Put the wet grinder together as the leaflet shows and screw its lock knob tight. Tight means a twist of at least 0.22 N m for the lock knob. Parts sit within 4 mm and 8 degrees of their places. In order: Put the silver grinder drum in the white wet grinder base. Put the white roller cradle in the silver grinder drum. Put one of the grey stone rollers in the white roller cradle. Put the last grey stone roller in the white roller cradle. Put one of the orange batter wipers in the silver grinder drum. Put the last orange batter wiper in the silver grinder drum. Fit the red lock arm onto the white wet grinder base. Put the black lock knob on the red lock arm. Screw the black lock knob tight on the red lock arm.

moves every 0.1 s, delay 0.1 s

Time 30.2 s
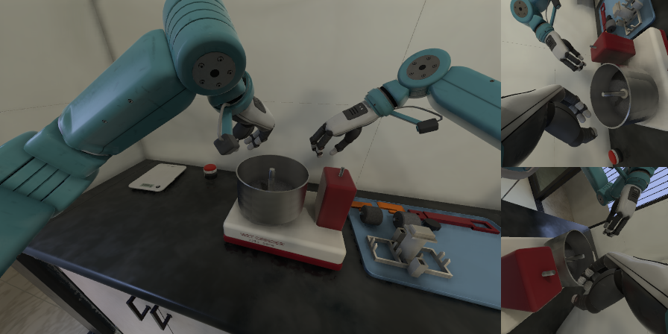C530 R557548353495592540400497496022t515528624i522566626m504565625e613533282 L499537337466579551417500444021t515471624i521435625m505435625e433532297 E500529

R528501485494527501500
R527503485494527502500
R526506485495526502500
R525509485495526503500
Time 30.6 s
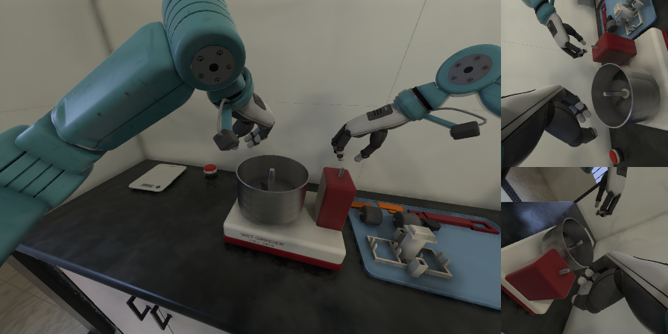C530 R569549347508595531406496535022t515528624i522566626m504565625e623533272 L499536338466579551417500444021t515471624i521435625m505435625e432530297 E500529

R525511486495526503500
R526514486496526504500
R526516486496527504500
R526517485496527505500
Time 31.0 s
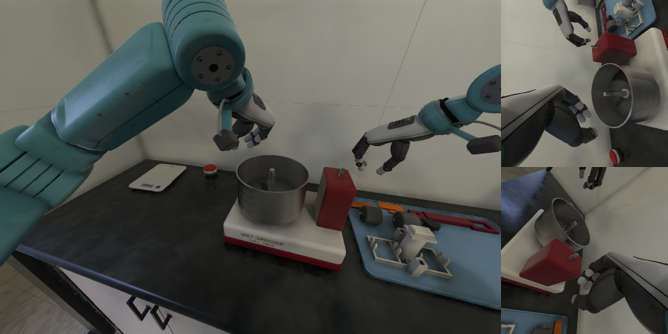C530 R581554341513597521427496568022t515528624i522566626m504565625e630535262 L499536338466579551417500444021t515471624i521435625m505435625e432530297 E500529

R525517484497526506500
R525518485498526506500
R526519486497526505500
R525520487497526505500
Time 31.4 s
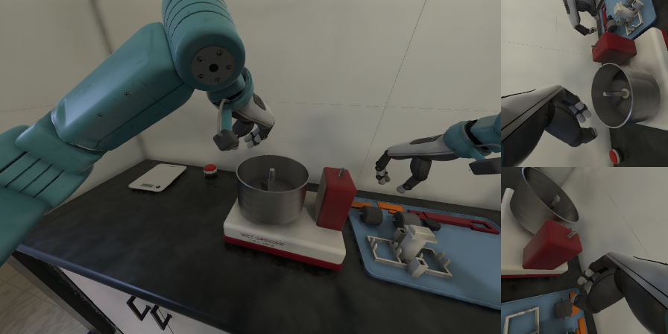C530 R591561334511599511459494591022t515528624i522566626m504565625e636539251 L499536338466579551417500444021t515471624i521435625m505435625e432530297 E500529

R525521487497526506500
R524520487498526506500
R524519487498525505500
R521516489498522504500
